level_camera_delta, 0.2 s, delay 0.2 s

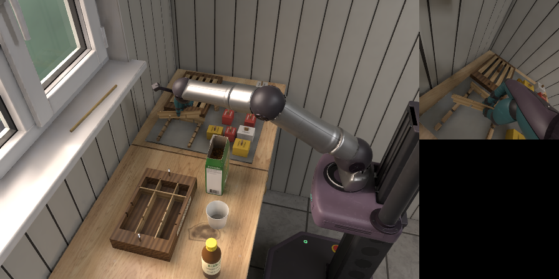R -131 934 1144, -17 99 2, 12 0 99, 0, tips 14 38 124, 23 50 126, 6 54 125, -10 43 56, -22 42 51. Base. Camera 1052, 0 69 72, 100 1 0

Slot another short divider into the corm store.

R490445405500459500500t504515495i499496498m500495498r500500500l500500500 B500500500
